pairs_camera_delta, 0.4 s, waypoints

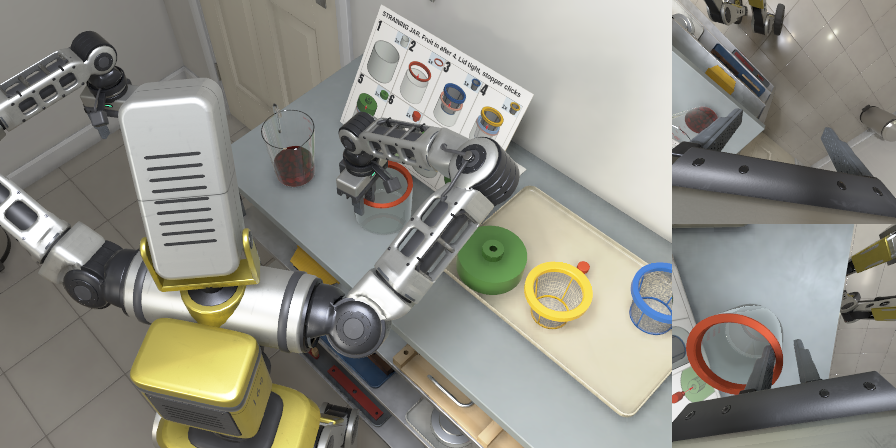R 58 -43 1406, 7 58 81, -58 69 -44, 28. L -405 -175 1358, 7 58 81, -97 -16 20, 110. Base. Camera 1229, -7 -58 -81

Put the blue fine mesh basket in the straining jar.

R: position x=+12 y=-26 z=-36 rotation rx=+0.0 ry=+0.0 rz=+0.0 grip=-1 | L: position x=+0 y=+0 z=+0 rotation rx=+0.1 ry=+0.0 rz=+0.0 | base forward=+0 left=+0 turn_left=+0.0
